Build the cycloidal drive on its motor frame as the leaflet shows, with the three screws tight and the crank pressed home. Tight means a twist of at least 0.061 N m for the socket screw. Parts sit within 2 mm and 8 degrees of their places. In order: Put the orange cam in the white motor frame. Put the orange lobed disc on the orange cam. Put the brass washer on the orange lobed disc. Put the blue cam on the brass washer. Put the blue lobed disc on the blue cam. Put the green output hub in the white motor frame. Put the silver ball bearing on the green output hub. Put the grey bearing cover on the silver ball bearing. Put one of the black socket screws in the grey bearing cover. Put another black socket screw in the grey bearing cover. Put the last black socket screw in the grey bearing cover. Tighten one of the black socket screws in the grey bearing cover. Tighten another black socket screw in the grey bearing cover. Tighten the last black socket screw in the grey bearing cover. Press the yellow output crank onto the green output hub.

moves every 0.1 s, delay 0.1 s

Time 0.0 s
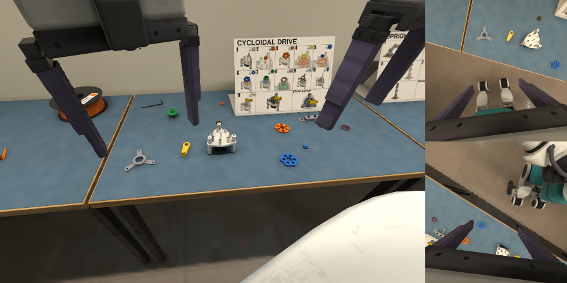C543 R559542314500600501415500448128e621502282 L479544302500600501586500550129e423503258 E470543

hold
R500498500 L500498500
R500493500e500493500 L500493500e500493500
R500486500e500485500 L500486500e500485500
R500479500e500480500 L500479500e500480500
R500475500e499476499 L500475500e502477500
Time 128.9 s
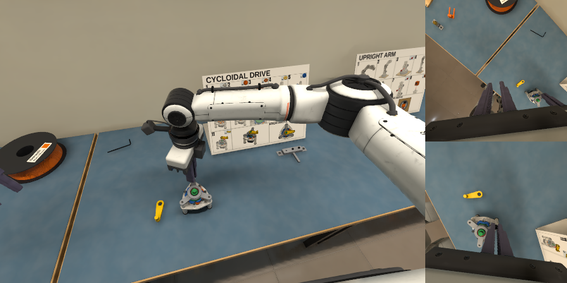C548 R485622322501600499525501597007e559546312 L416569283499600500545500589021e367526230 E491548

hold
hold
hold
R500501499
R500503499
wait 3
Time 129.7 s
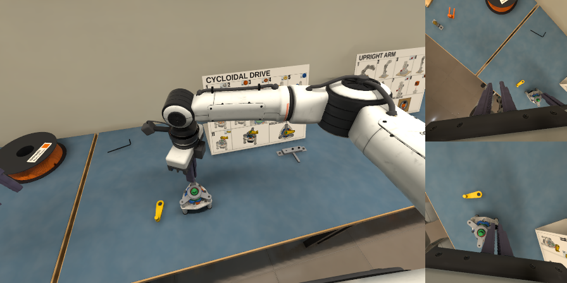C548 R485622322501600500525500597007e559546312 L416569283499600500545500589021e367526230 E491548

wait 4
R501502498499522500500
R501502498499543500500
R501502498499551500500
R501502498499553500500e500503500
R501502498499553500500
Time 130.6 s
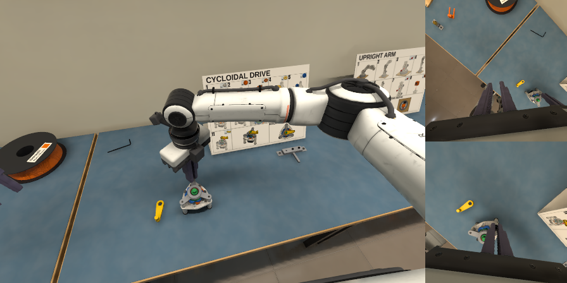C548 R485622322500600499569500573007e560547312 L416569283499600500545500589021e367526230 E491548

R501502498499552500500
R501502497499552500500
R501502497499553500500
R501502497499553500500
R500502497499552500500e499504499
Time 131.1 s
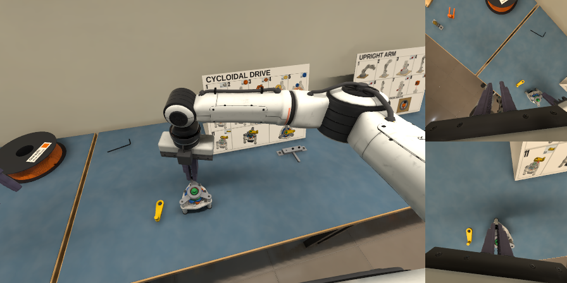C548 R485622323499600500599501483007e560549312 L416569283499600500545500589021e367526230 E491548

R500502497499552500500e499503499
R500502497499553500500e499505499
R500502497498553500500
R500502497498552500500
R500501497499552500500
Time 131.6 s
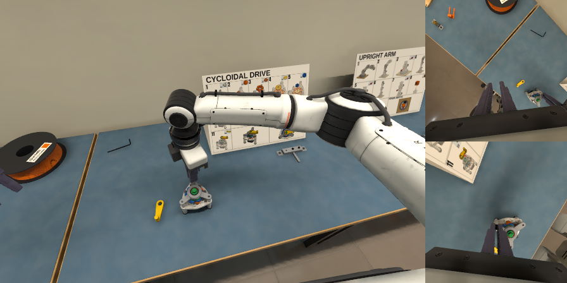C548 R486622323499600501541502409007e560552311 L416569283499600500545500589021e367526230 E491548

R500501497499552500500
R499502498499553500500
R499502498499553500500e498506498
R500501497499552500500e499505498
R500501497499552501500e499507498
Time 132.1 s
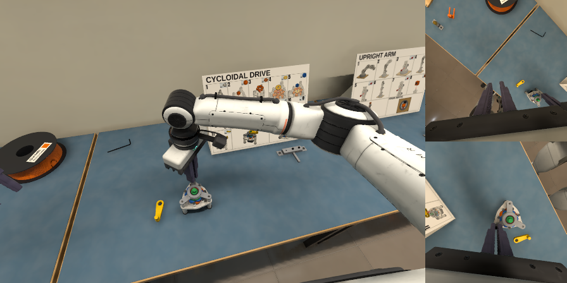C548 R486622322500600502447501415007e560556310 L416569283499600500545500589021e367526230 E491548

R500501497499553501500
R499501498499553500500
R499502498499552500500
R499502498499552500500
R500502498499553500500e499508497
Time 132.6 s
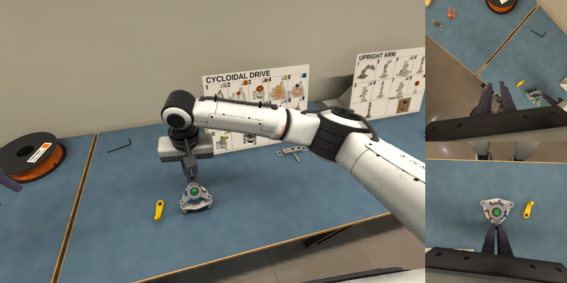C548 R486622322501600502400501496007e559560309 L416570283499600500545500589021e367526230 E491548

R500501498499553500500
R500502498499552501500
R500502499499552501500
R500502499499553500500
R500502499499549500500e497509496
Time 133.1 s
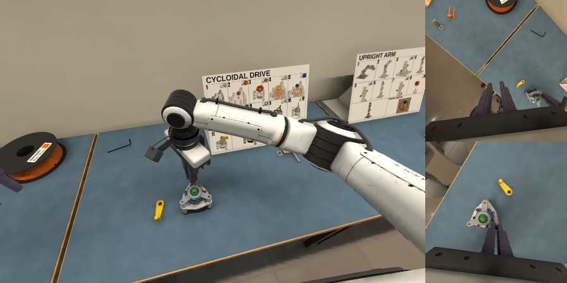C548 R485622321501600501441500581007e558565307 L416569283499600500545500589021e367526230 E491548

R501501498499531500500
R501501498
hold
hold
hold
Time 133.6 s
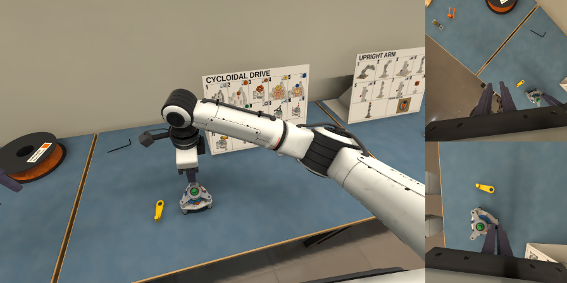C548 R485622322501600500484500599007e557568306 L416569283499600500545500589021e367526230 E491548

R501502498
R500500500500500500500
hold
hold
hold
R500500500500500500509
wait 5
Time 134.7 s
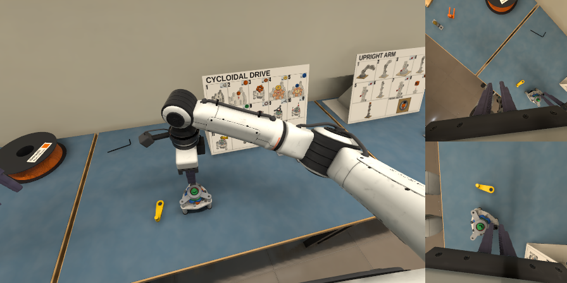C548 R485622322500600500484500599015e557568306 L416569283499600500545500589021e367526230 E491548

R500498500
R501493499499500499500
R501489499
R500488499
R499491500
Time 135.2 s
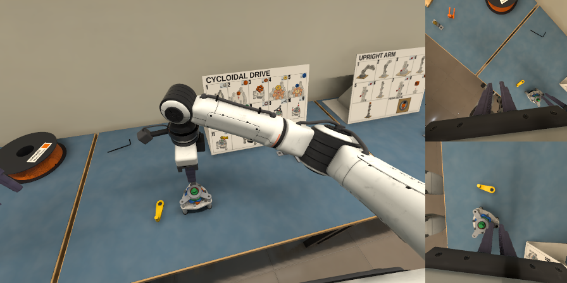C548 R485619321501600499484501599016e557567306 L416569283499600500545500589021e367526230 E491548

R500496500
R500499500
hold
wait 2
R501494501
R505488503500499500500
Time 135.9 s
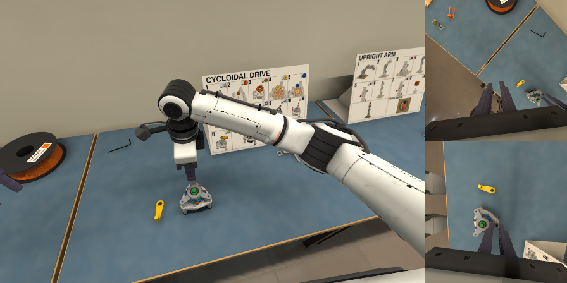C548 R485617321501600499484501599016e556566306 L416569283499600500545500589021e367526230 E491548

R519489509500491500500
R535494516500481500500
R547500521500474500500
R553506524500470500500
R555509525500469500500e548492494
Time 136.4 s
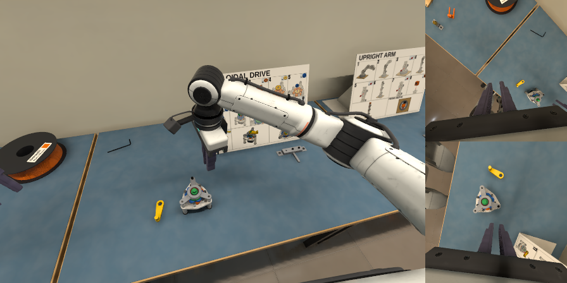C548 R501613329501600500455500589016e568563308 L416569283500600500545500589021e367526230 E491548

R555510524499469500500e545491492
R554509524500469500500
R553509524500469500500
R554508524500469500500
R555509524500470499500
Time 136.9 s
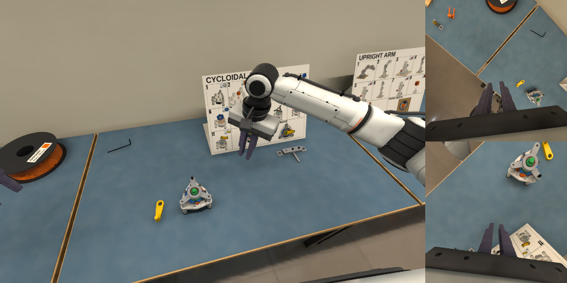C548 R531618343500600500413500550016e592559303 L416569283500600500545500589021e367526230 E491548

R556509524500470499500
R556509524500469500500
R555508524501469500500e519491490
R553507524501469500500e514491493
R552509524501467500500e509494496
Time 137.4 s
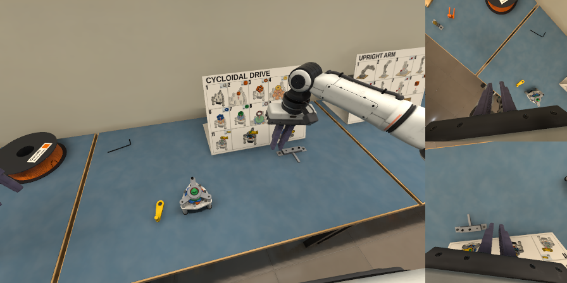C548 R562623356500600500400500495016e605556296 L416570283499600500545500589021e367526230 E491548

R549512524501468499500
R540515519501477499500
R528516513501487499500
R514515507
R503511503
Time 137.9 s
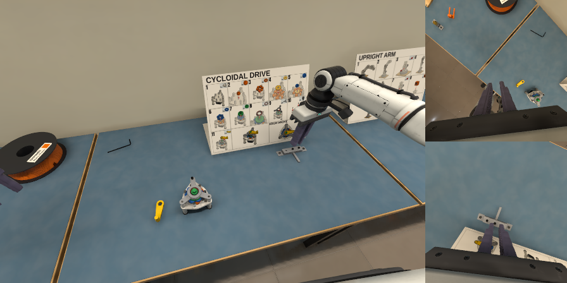C548 R582630366499600501410499456016e607555296 L416569283499600500545500589021e367526230 E491548

R499506501
R499502500500500500500
R500501499
hold
R500500500
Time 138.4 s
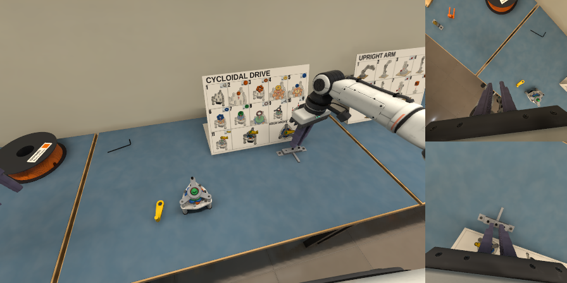C548 R583633367499600501411500455016e606556296 L416569283499600500545500589021e367526230 E491548

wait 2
R500503500
R499507499
R499511499
R500512500
R501510500
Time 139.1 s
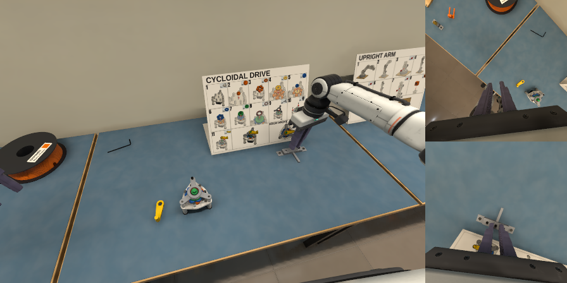C548 R583636366499600501411500455016e606557296 L416570283499600500545500589021e367526230 E491548

R501507500
R500504500
hold
hold
hold
hold
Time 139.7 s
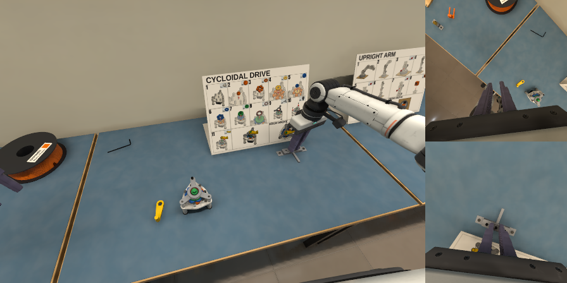C548 R583639366500600501411500455016e605559296 L416570283499600500545500589021e367526230 E491548

R500500500500500500494
hold
R500500500500500500494
hold
R500500500500500500497
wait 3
R500500500500500500497
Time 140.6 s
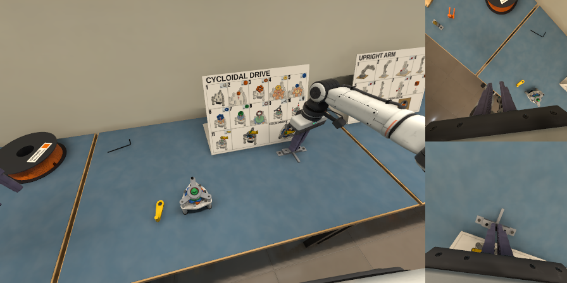C548 R583639366500600501411500455007e605559296 L416570283499600500545500589021e367526230 E491548

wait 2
R499492500
R496483499500498500500
R487478497500490500500
R476477495500480500500
R467478493500467500500e497490506
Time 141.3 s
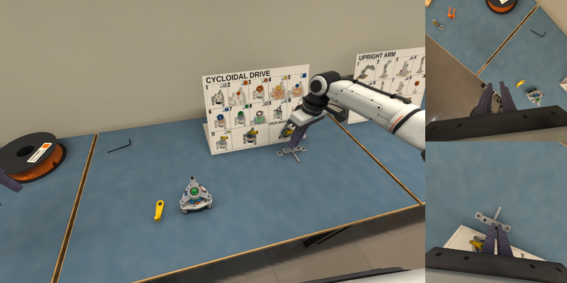C548 R579632365499600501416500446006e606557296 L416569283499600500545500589021e367526230 E491548

R461481491500458500500
R457482490499455500500
R454482490499454500500
R452481490500454500500
R453482489500454500500
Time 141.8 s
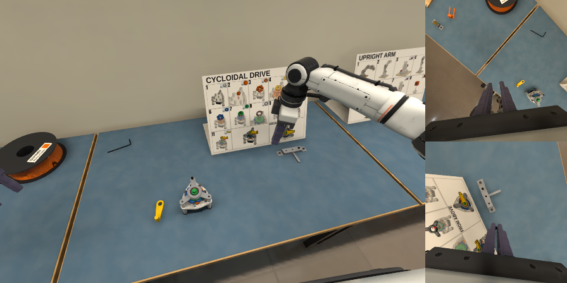C548 R556621361499600500481500402006e602553300 L416570283499600500545500589021e367526230 E491548

R454483488500454500500e480491513
R454484487500454500500e479490513
R455486485500454500500
R456490481499455500500
R460494477499455500500
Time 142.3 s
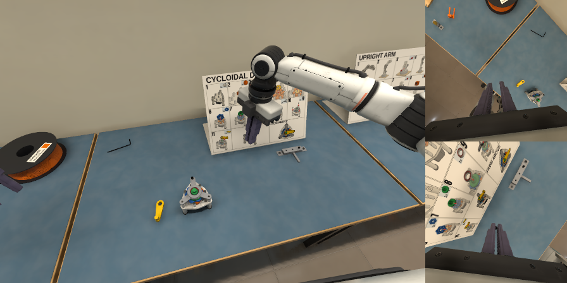C548 R531612353500600500563500422006e591549306 L416569283499600500545500589021e367526230 E491548

R463497473500454501500
R465500469500454501500
R466502466499454500500e485499504
R466502466499454500500e483498505
R466501467500454501500
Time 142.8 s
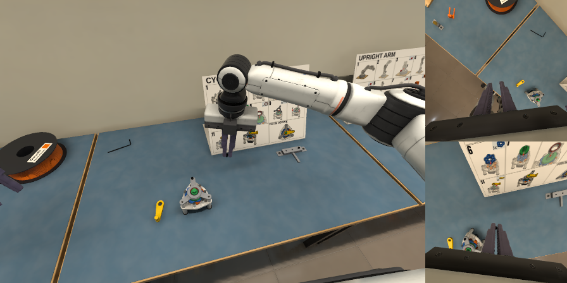C548 R511612337500600499600500498006e582549309 L416570283499600500545500589021e367526230 E491548

R466501466500455501500
R466500466500455500500
R466501465500454500500
R466502465499454500500
R468503467499455500500
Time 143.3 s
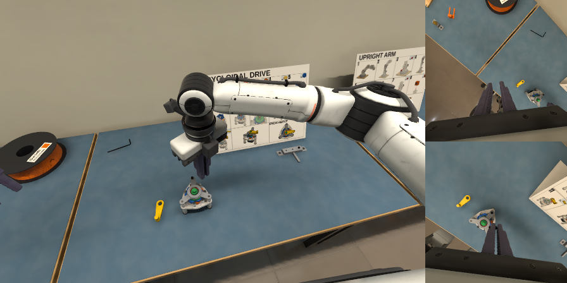C548 R492612317501600500566500575006e569549312 L416569283499600500545500589021e367526230 E491548

R472503470499458501500
R478504476500467501500
R484505483500477501500
R490508489500488500500
R495509494e494501499
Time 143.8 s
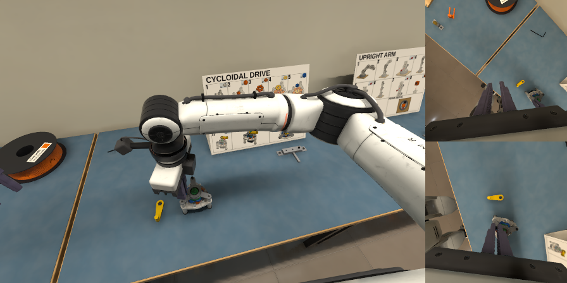C548 R480614304501600500510500600006e556549311 L416569283499600500545500589021e367526230 E491548

R498506498
R499502500
hold
hold
hold
R500503501
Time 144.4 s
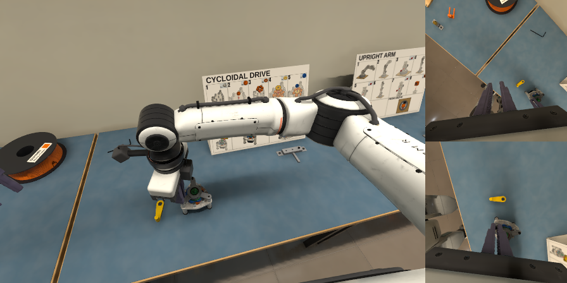C548 R479617303501600500509500600006e554550311 L416570283499600500545500589021e367526230 E491548

R499506502
R499506502
R500505501
R500503500
hold
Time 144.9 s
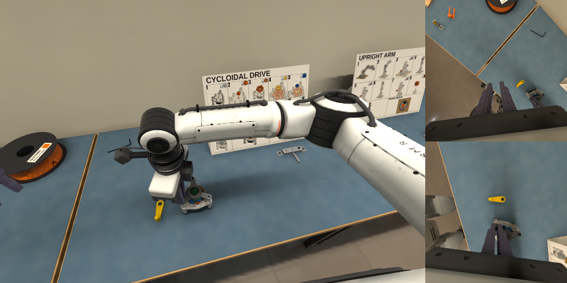C548 R479620304501600500509500600006e554551311 L416570283499600500545500589021e367526230 E491548

hold
hold
R500500500
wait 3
R499500500
R499501500
R499502500
R500502500
R500503500
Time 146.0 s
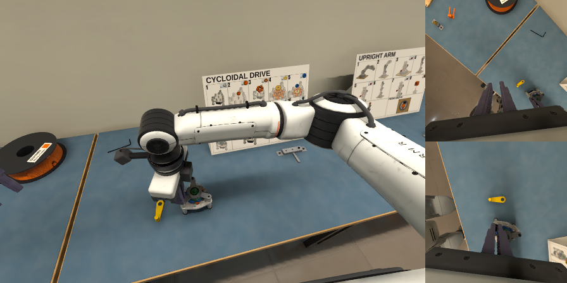C548 R478620304501600500509500600006e553552311 L416570283499600500545500589021e367526230 E491548

R500503500
R499503500
R499503500
R500504500
hold
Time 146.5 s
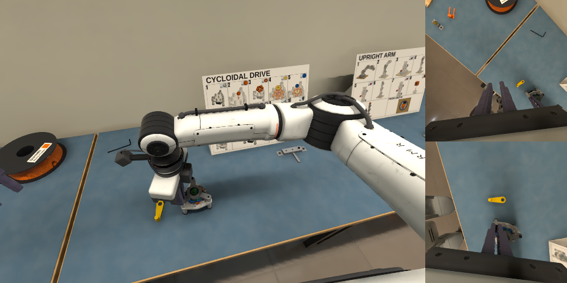C548 R478622304501600500509500600006e553553310 L416570283499600500545500589021e367526230 E491548

R500500500
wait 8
R500501500
R500503500
hold
R500500500
hold
hold
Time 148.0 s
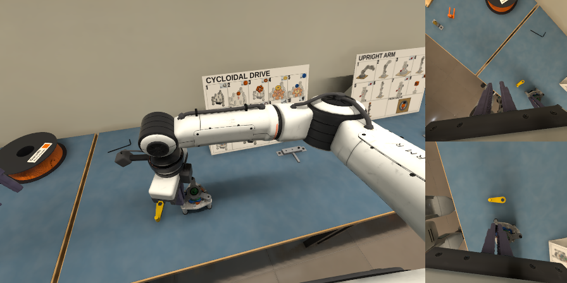C548 R478622304501600500509500600006e553553311 L416570283499600500545500589021e367526230 E491548

hold
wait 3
R500500500500523500500
R500500501500546500500
R500500501500554500500
R501500501500555500500
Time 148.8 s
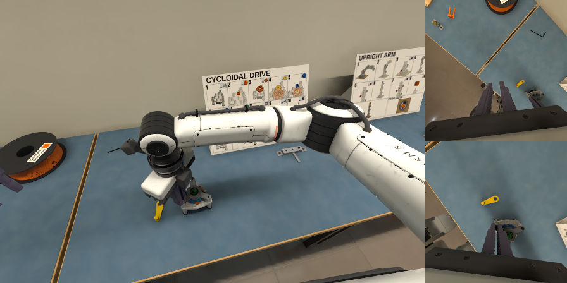C548 R478622304501600500551500586006e553554310 L416570283499600500545500589021e367526230 E491548

R501500500500555500500
R501501500500555500500
R501501500500555500500
R501501500501555500500
R501500500500555500500
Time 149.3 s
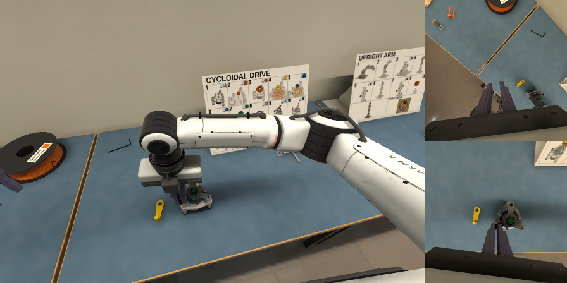C548 R479622305500600499600500500006e554560309 L416570283499600500545500589021e367526230 E491548

R501500499500555500500
R501501500500555500500
R501501499500555500500e499509496
R500501499500555500500e499502499
R500501499500555500500e499500500
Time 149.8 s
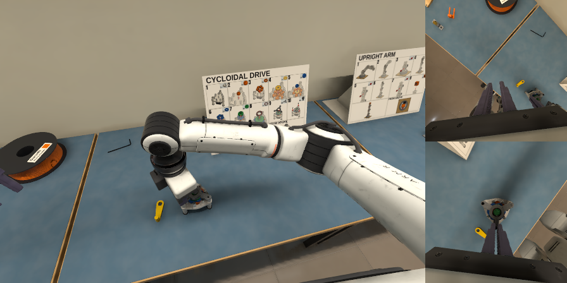C548 R480622305499600500551501414006e554566306 L416570283499600500545500589021e367526230 E491548

R500501499500555500500e499504498
R500501499499555500500e499501500
R499501499499555500500e499501500
R499501500500555500500e499500500
R499501500500555500500e499500500
